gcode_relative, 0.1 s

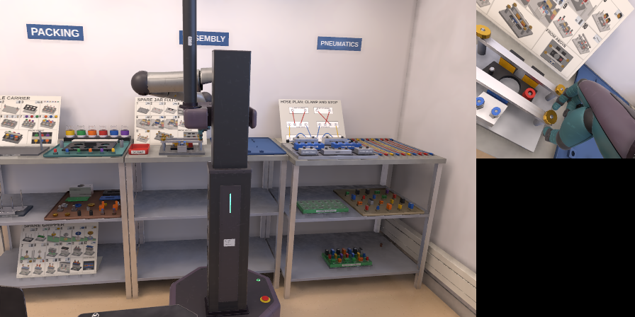R 417 90 92, -1 0 -100, 100 1 -1, 20, tips 15 23 124, 16 71 126, 7 44 74, -10 40 66, -21 39 60. Base. Camera -1489 188 472, 96 -15 -25, -15 -99 3

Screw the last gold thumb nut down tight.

G91 G1 X0.5 Y0.1 Z-1.0 A0.0 B0.0 C1.4 S22.9
M100 (index) -0.3 -1.4 0.0
